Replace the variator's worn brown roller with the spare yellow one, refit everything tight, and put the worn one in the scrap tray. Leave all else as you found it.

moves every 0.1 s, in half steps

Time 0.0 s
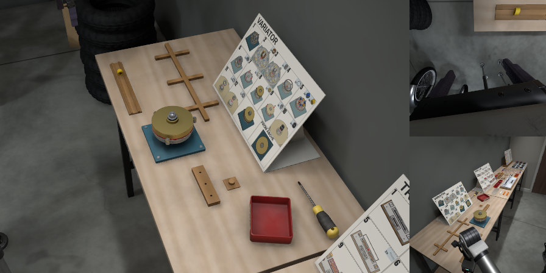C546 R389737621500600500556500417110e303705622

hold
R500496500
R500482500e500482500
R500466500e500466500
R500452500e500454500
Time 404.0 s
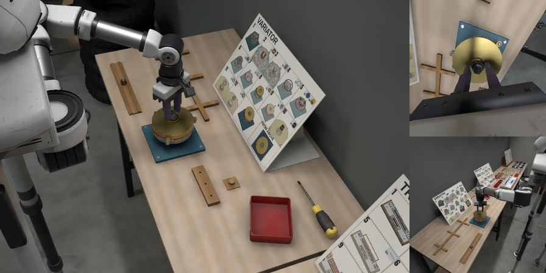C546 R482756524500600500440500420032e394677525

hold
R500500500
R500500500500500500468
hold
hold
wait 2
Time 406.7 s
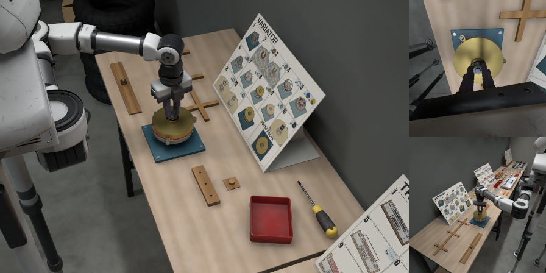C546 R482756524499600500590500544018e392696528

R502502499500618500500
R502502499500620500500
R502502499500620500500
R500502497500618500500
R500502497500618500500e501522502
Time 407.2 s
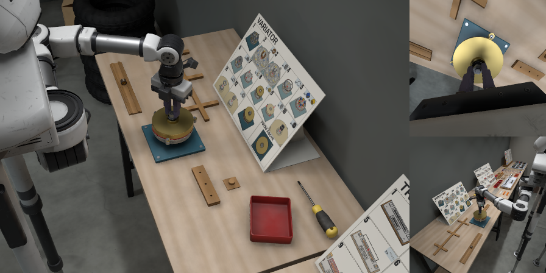C546 R483756524500600501581500441018e392699529

R499502498498612501500
R499502498498572501500
R499502498500528500500
hold
hold
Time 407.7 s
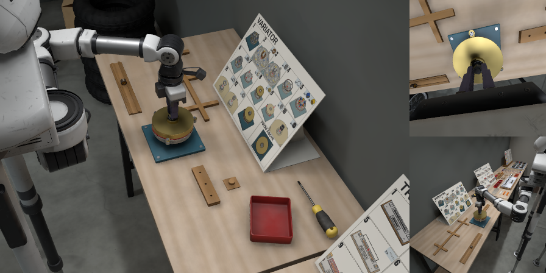C546 R483756524500600501539500408018e392702529

R499502498500498500515
R499502498500498500514
hold
hold
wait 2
R500500500500492500500
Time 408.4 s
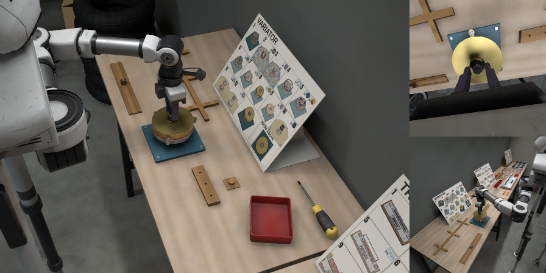C546 R482756524500600501539500408032e392702529

R500500500500452500500
R500498500500408500500
R500498500500386500500
R500500500500380500500
R500500500500380500500
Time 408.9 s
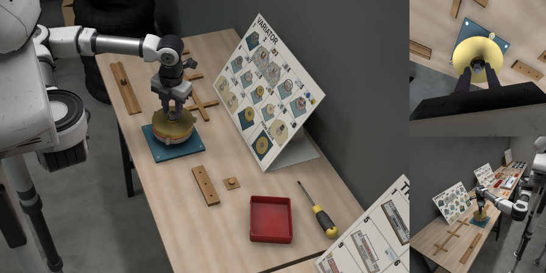C546 R482756524500600501592501462032e392699529

R500500500499380498500
R500500500499382498500
R500500500500382500500
R503500500500380500500
R503500500500380500500
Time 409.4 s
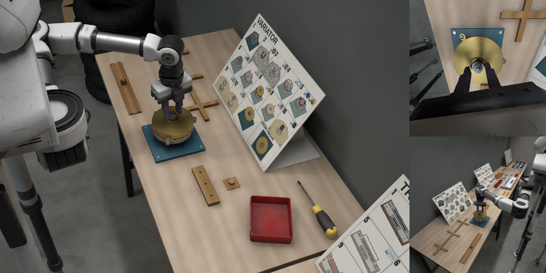C546 R483756524500600500576500564032e392695528

R500500500500382500500e502490499
R500500500500382500500
R500500500499380498500
R500500500500380500500
R498500501500382500500
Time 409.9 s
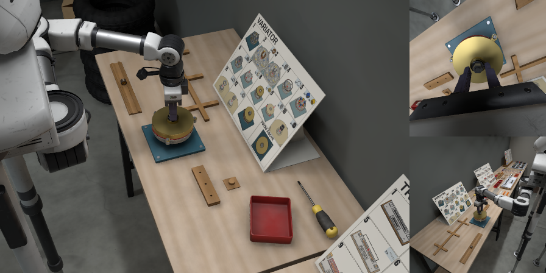C546 R482756524500600500478500598032e393691528

R500500500500382500500
R498498501500380500500
R500500500500380500500e500484497
R500500500500382500500
R500500500500382500500
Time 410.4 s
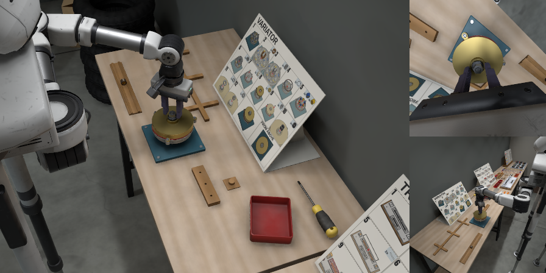C546 R482756524500600500403500526032e393686527

R500500500500382500500
R500500500500382500500
R500500500500380500500e506478495
R500500500500388500500
R500500500500430500500
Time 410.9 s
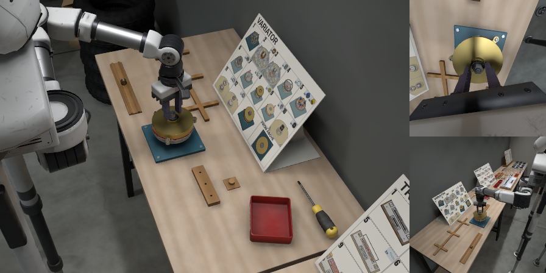C546 R482756524500600500431500427032e394679525

R500500500500474500500
hold
hold
R500500500500500500468
hold
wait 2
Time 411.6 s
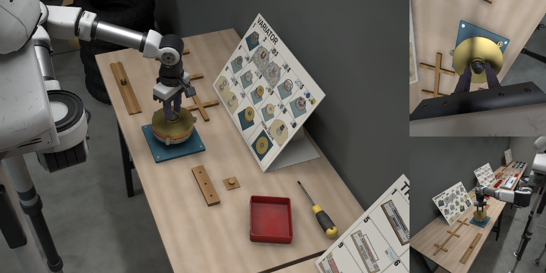C546 R482756524500600500440500420031e394678525

hold
hold
R501500502500508500500
R501500502500548500500
R498500501500592500500
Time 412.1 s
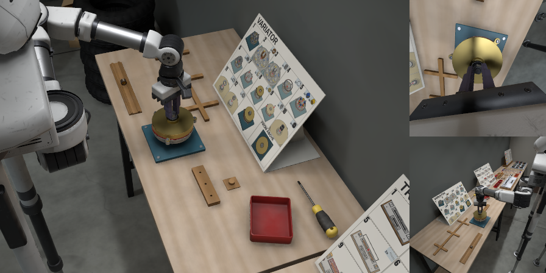C546 R482756524500600500430500429018e394679525

R500500503500616500500
R501500502500620500500
R501500502500620500500e497534508
R501502502500620500500
R501502502502620499500
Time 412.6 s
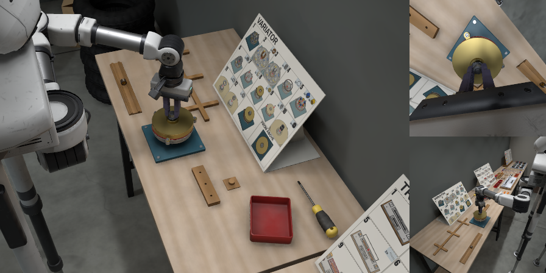C546 R482756524500600500407500538018e393686527

R501500502500620500500
R501500502500620500500
R501500502499620498500
R501500502499620498500
R501500502499620498500
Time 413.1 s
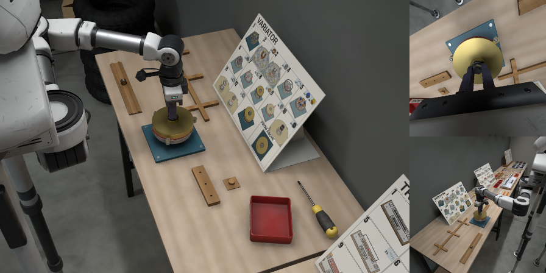C546 R482756524499600500491500600018e392691528

R503500500499620498500
R503500500500618500500
R502500499500618500500
R502502499499620498500
R502502499499620498500
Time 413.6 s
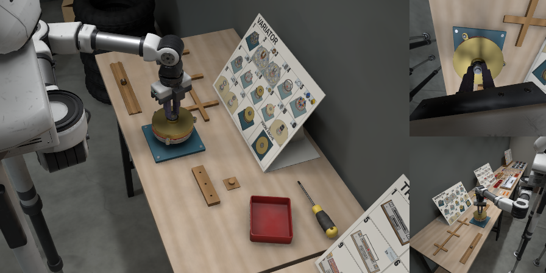C546 R482756524500600500584500554018e392695528

R503500497500620500500e500520503
R503500497500620500500
R502500499500620500500
R502500499500618500500
R502500499498618501500
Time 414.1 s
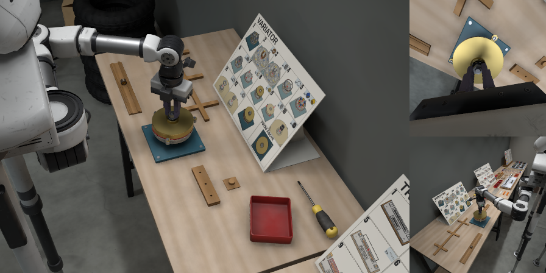C546 R483756524500600501587501450018e392699528

R500502500498620501500
R500502500500612500500
R500502500500570500500
R500502500500526500500
hold
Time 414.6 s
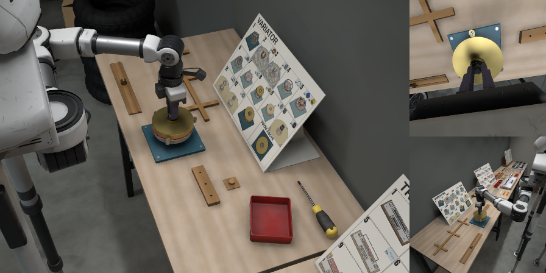C546 R483757524500600501539501408018e392701529

R500500500500500500500
R500500500500500500515
R500500500500500500514
hold
hold
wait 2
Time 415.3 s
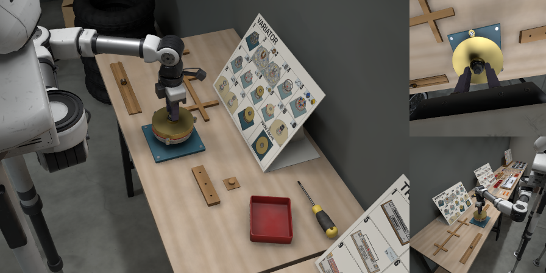C546 R483757524500600501539501408032e392701529

R500500500500492500500
R500500500500452500500
R500500500500408500500e500498500
R500500500500384500500
R499500498500380500500
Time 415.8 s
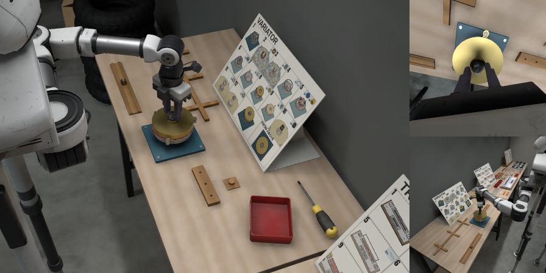C546 R483757524500600501575501434032e392700529

R499500498500382500500
R500500500499382498500
R501500502500380500500
R500500500500380500500
R500500500500382500500e499490498
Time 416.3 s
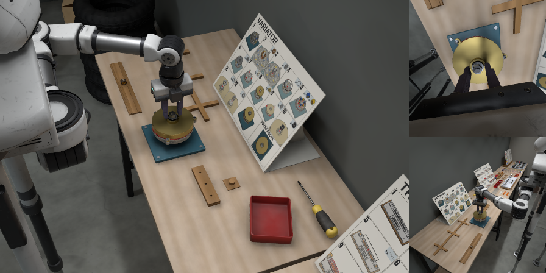C546 R483757524499600500589501546032e392696528

R498500501500382500500
R500500503500380500500
R500500500500380500500
R500500500500382500500e499488498
R500500500500382500500
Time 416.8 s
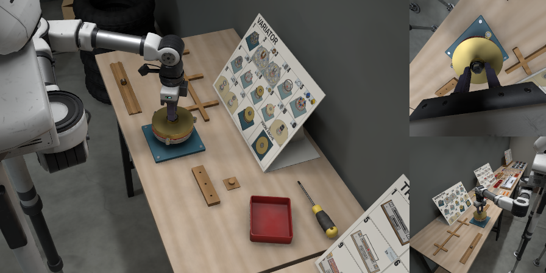C546 R482757524500600500500500600032e392692528

R500500500500380500500
R500500500502380499500
R500500500502382499500
R500500500500382500500e502488499
R500500500500382500500
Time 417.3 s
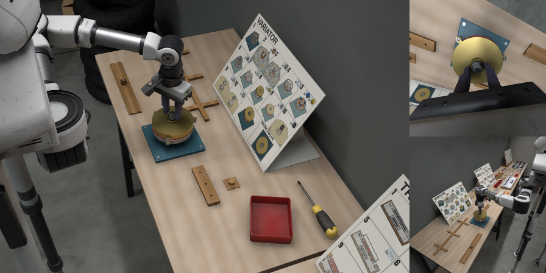C546 R482757524500600500411500546032e392688527

R500500500500380500500
R499500498500380500500
R500500497500382500500
R500500500500382500500
R501500502500388500500
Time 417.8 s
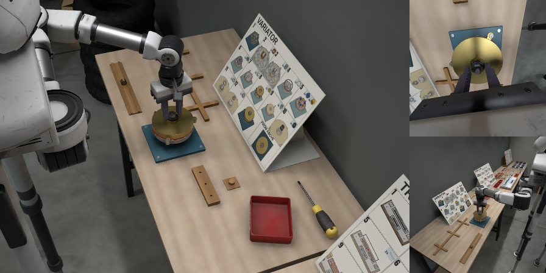C546 R482757524500600500412500452032e393681526

R501498502500428500500
R500500500
hold
hold
R500500500500500500468
hold
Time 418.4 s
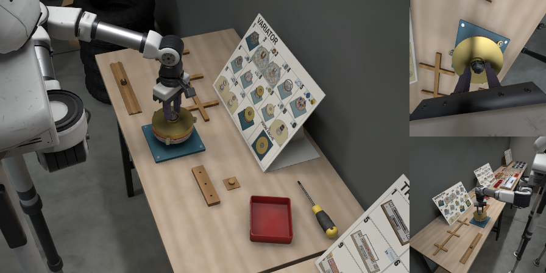C546 R482757524500600500440500420032e394679525

hold
hold
hold
hold
R501500502500508500500
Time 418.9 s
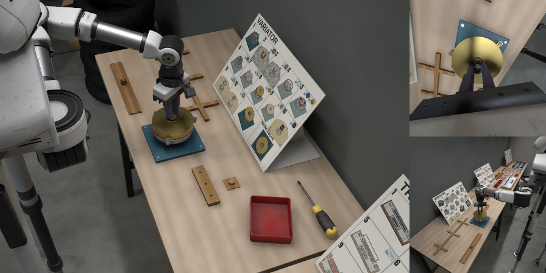C546 R482757524500600500440500420018e394679525

R500498500500548500500
R500498500500592500500
R500498500500614500500e492532507
R500498500500618500500
R500500500500620500500
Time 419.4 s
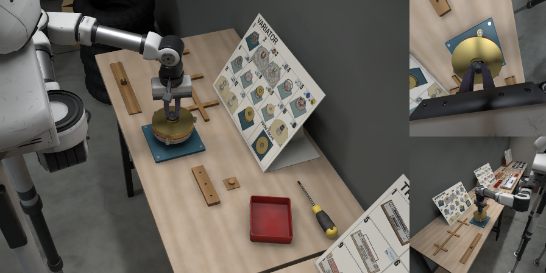C546 R482757524500600500400500495018e393684526

R500500500500620500500
R500500500500620500500
R500500497500620500500
R500500497500618500500
R500500497500618500500
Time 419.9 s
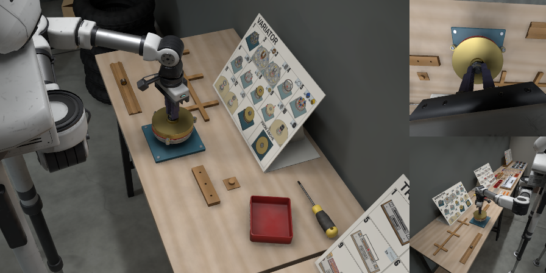C546 R482757524500600500450500586018e392690527

R500500497498620501500e498522504
R502500499498620501500
R499500498500620500500
R499500498500618500500
R500500500500618500500
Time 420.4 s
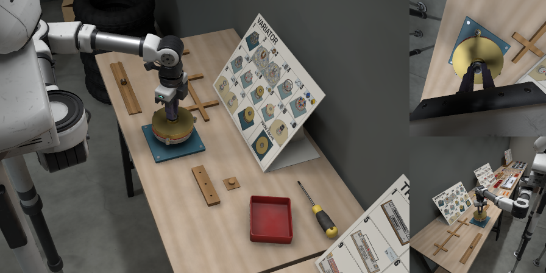C546 R482757524500600500553500585018e392694528

R502500499500620500500
R500500500500620500500
R500500500500620500500e504516502
R500500500500618500500
R501500502500618500500
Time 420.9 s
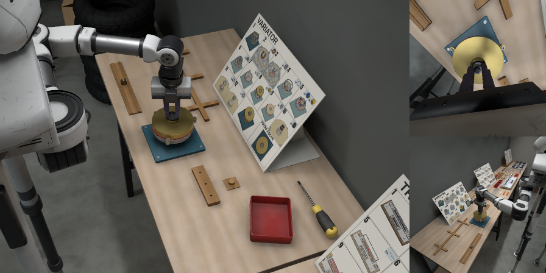C546 R482757524500600500600500492018e392698528

R501500502500620500500
R500500500500620500500
R500500500500618500500
R500500500500610500500
R500500500500570500500
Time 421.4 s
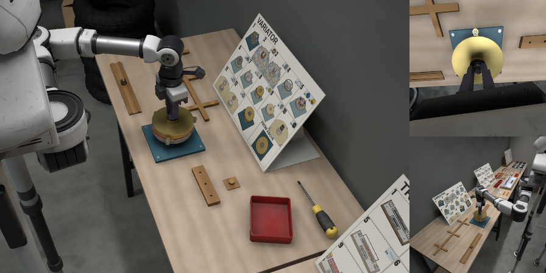C546 R482757524500600500544500410018e392701529

R500500500500528500500
hold
hold
R500500500500500500514
hold
hold
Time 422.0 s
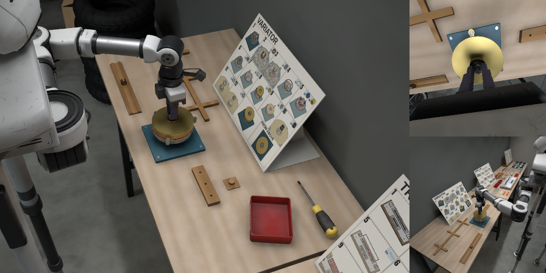C546 R482757524500600500539500408025e392701529

hold
R500500500500492500500
R500500500500450500500e500500500
R500500500500406500500
R500500500500386500500
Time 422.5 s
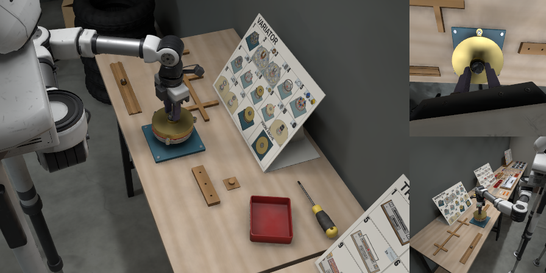C546 R482757524500600500560500420032e392701529

R500498500500382500500
R500500500500382500500e502490499
R500500500500380500500
R500500500500380500500
R500498500500382500500e500492500
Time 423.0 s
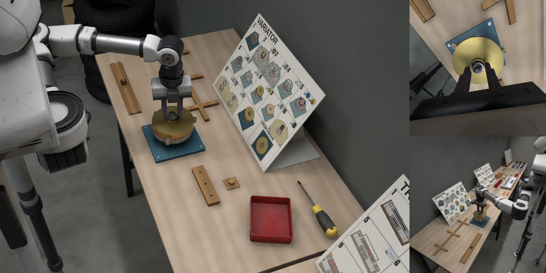C546 R482757524500600500596500526032e392697528

R500500500500382500500
R503502500500380500500
R501502502500380500500
R498498501500382500500
R497498500500382500500
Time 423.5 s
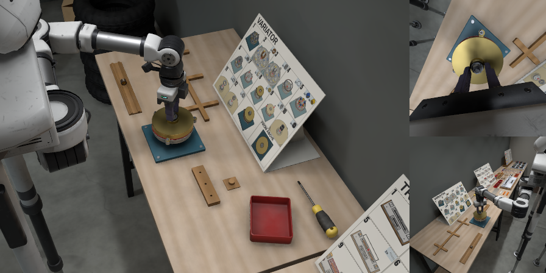C546 R482757524500600500522500598032e392694528

R499500498500380500500
R502500499500380500500
R502500499500382500500e502488499
R502498499500382500500
R500498500500380500500
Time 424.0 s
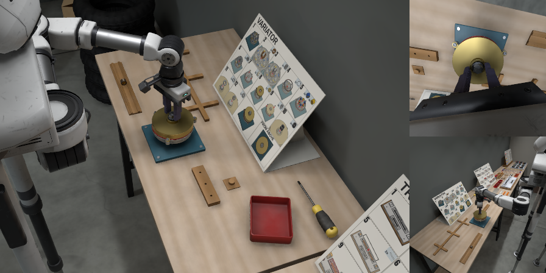C546 R482757524500600499423501564032e393689527

R500500500500380500500
R500502500500382500500
R500502500500382500500
R500500500500382500500e506478495
R500500500501380502500
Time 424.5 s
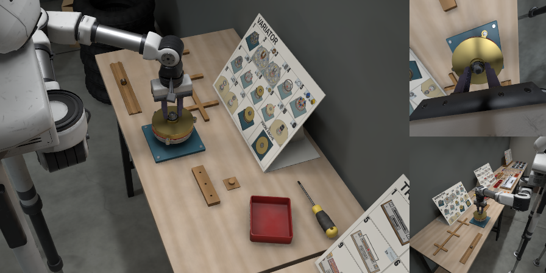C546 R482757524501600500408500462032e393683526

R501498502500388500500
R501498502500430500500e502492499
R500500500500474500500
hold
hold
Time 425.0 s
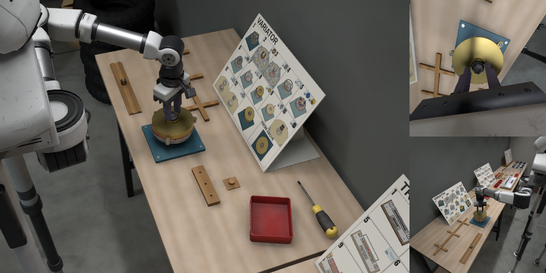C546 R483757524500600500440500420032e394681526

R500500500500500500468
hold
hold
hold
hold
hold
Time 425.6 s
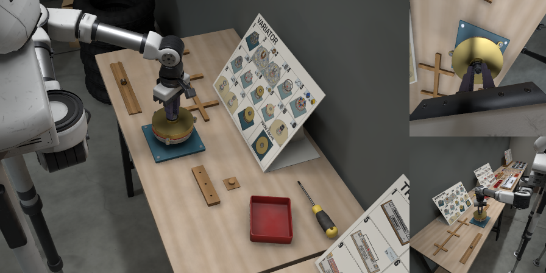C546 R482757524500600500440500420018e394681526

R500500500500508500500
R498500501500550500500
R498500501500594500500
R498500501500616500500
R500500503500620500500
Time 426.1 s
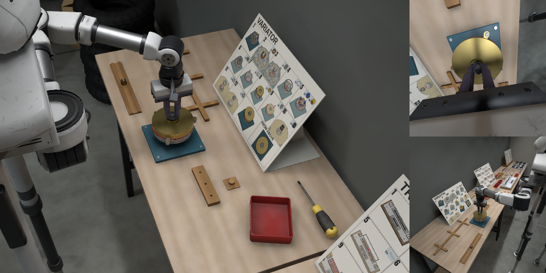C546 R482757524500600500403500475018e393684526

R500500503500620500500
R501500504500620500500
R503500503500620500500
R503500503500620500500e500528506
R503500503500620500500
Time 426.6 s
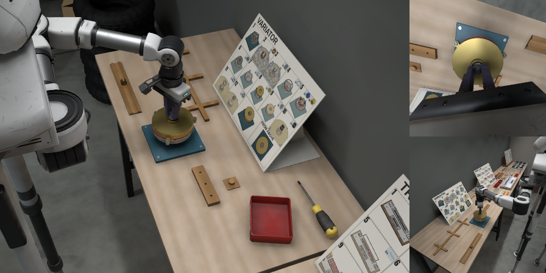C546 R482757524500600500434500575018e393689527

R503500503500620500500
R503500503499620498500
R503500503499620498500
R503500500499620498500
R503500500500620497500
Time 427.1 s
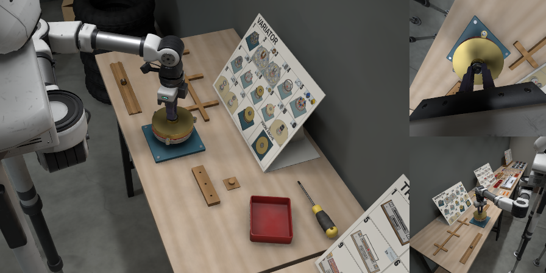C546 R482757524499600500537501593018e392694528

R502500499499622498500
R502500499499622498500
R502500499500620500500
R502500499500620500500
R502500499500620500500e501518502
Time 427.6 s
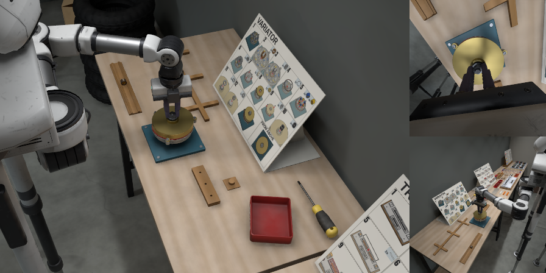C546 R482757524500600500600500509018e392697528

R502500499500622500500
R502500499500622500500
R500500497500614500500
R500500497500574500500
R500500500500532500500
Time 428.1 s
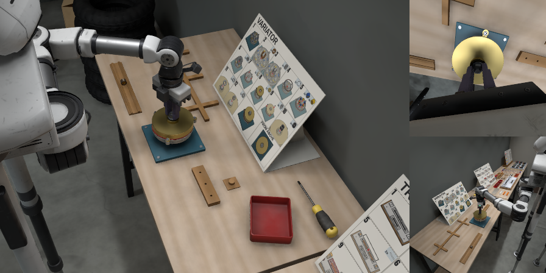C546 R482757524500600500574500433020e392701528

hold
hold
R500500500500504500515
R500500500500502500512
hold
hold
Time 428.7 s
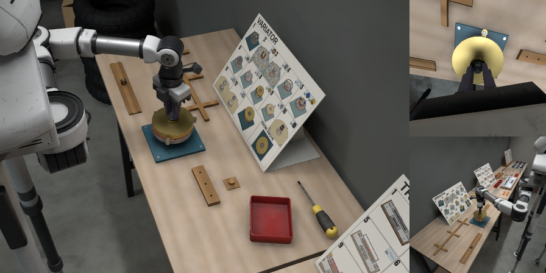C546 R482757524500600500571500430028e392701529

hold
hold
R500498500
R501484502
R500470503500498500500
R494464511500486500500
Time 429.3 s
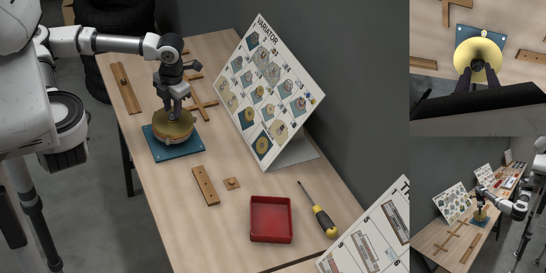C546 R483754524500600500571500430032e392699528

R483468523500472500500
R470480542500448500500
R457498561500428500500
R449512579500412500500
R443522587500402500500
